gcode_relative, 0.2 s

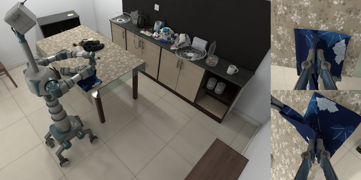R 392 82 916, 66 -1 -75, -64 -53 -56, 2. L 589 80 916, 7 16 -98, 0 -99 -16, 2. Base. Camera -221 -1439 2235, 49 50 -71, 71 -70 0

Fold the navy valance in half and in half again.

T1 G91 G1 X1.5 Y35.2 Z24.8 A-4.9 B-0.6 C5.5 S0.8
T2 G91 G1 X2.2 Y35.3 Z23.1 A-4.0 B1.9 C-0.1 S0.0
